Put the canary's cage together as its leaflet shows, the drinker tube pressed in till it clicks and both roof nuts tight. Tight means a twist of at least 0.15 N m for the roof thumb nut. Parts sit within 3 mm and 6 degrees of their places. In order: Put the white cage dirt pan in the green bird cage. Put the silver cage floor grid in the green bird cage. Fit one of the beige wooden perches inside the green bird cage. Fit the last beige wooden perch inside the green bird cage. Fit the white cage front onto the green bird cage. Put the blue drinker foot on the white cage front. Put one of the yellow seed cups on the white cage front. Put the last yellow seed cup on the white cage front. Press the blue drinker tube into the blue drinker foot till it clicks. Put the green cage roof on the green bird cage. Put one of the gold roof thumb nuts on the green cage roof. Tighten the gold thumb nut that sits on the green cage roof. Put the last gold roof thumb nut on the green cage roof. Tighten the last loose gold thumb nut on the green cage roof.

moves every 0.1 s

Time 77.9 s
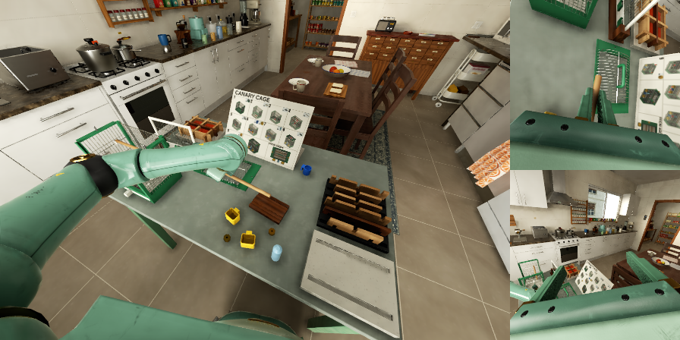C546 R560484328457508590584468543110e626534257 L461612361469582548552472581011e412567313 E510547

L451458514501497499500
L450459514502498499500
L448462514502498499500
L447464514502498499500
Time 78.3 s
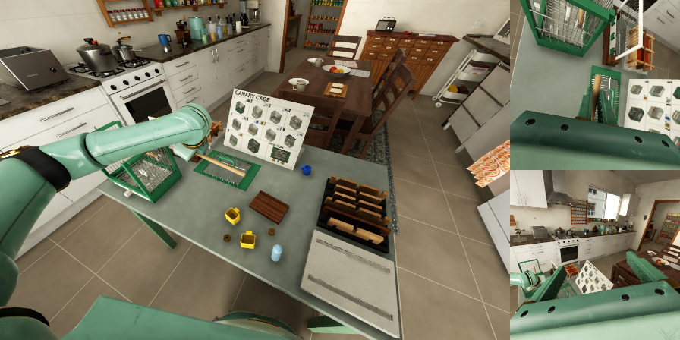C546 R560484328457508590584468543110e626534257 L440596367468581549549470581011e395557308 E510547

L445467515502498499500
L444471515
L442474514502498499500
L441477514503498499500
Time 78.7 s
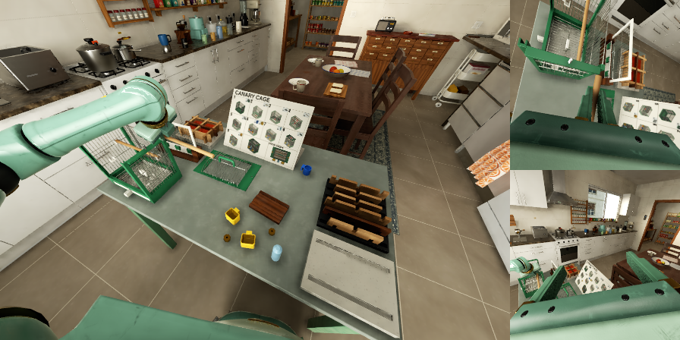C546 R560484328457508590584468543110e626534257 L417584373469580550547467582011e383551299 E510547

L439481514503498499500
L438485513503498499500
L437490513503498499500
L437495513503498499500
